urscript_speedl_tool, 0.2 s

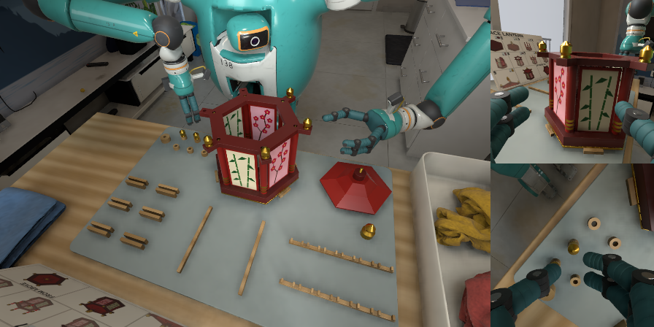R -193 448 605, 0 100 0, 43 0 -90, 22, tips 0 -20 145, 12 19 146, -12 19 146. L 194 405 456, -98 0 -19, -19 0 98, 89, tips 0 54 145, 12 -53 146, -12 -53 147. Base. Camera 1340, -5 74 67, 100 7 0

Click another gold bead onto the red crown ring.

speedl(in_tool([0.002, 0.000, 0.140, 0.00, 0.00, 0.00]), a=5) # right
rq_move(209) # right
set_thumb([0.000, 0.000, 0.000]) # right
set_index([0.000, 0.000, 0.000]) # right
set_middle([0.000, 0.000, 0.000]) # right
speedl(in_tool([0.000, 0.000, 0.000, 0.00, 0.00, 0.00]), a=5) # left
rq_move(74) # left
set_thumb([0.000, 0.000, 0.000]) # left
set_index([0.000, 0.000, 0.000]) # left
set_middle([0.000, 0.000, 0.000]) # left
set_base([0.000, 0.000, 0.00])
